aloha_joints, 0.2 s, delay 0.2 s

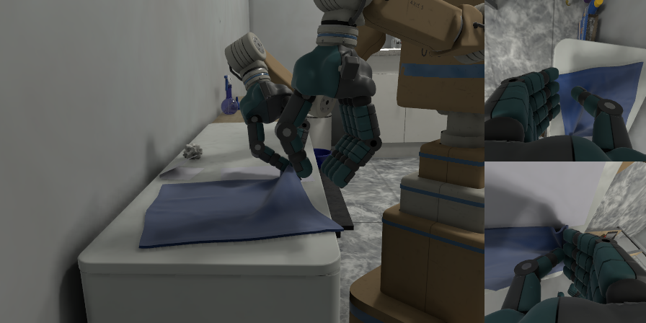R joints 48 14 80 50 -105 -118, 638 -83 59, 5 55 -83, -80 52 29, 0, tips 0 -14 180, 43 7 183, 14 7 183, -14 7 183, -43 7 183. L joints 78 9 39 14 -99 156, 772 119 111, 16 -3 -99, 78 -62 14, 23, tips 0 26 181, 43 -23 183, 14 -23 183, -14 -23 183, -43 -23 183. Torso joints 325. Camera 1286 562 292, -61 -75 -25, -77 64 -4
[1.360, 0.154, 0.685, 0.248, -1.720, 2.730, 0.14, 0.000, 0.026, 0.181, 0.043, -0.023, 0.183, 0.014, -0.023, 0.183, -0.014, -0.023, 0.183, -0.043, -0.023, 0.183, 0.834, 0.245, 1.389, 0.871, -1.827, -2.052, 0.00, 0.000, -0.014, 0.180, 0.043, 0.007, 0.183, 0.014, 0.007, 0.183, -0.014, 0.007, 0.183, -0.043, 0.007, 0.183, 0.325]

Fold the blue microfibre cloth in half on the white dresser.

[1.360, 0.154, 0.685, 0.248, -1.721, 2.730, 0.15, 0.000, 0.026, 0.180, 0.043, -0.023, 0.183, 0.014, -0.023, 0.183, -0.014, -0.023, 0.183, -0.043, -0.023, 0.183, 0.836, 0.242, 1.388, 0.869, -1.828, -2.051, 0.00, 0.000, 0.011, 0.167, 0.043, -0.005, 0.178, 0.014, -0.005, 0.178, -0.014, -0.005, 0.178, -0.043, -0.005, 0.178, 0.325]
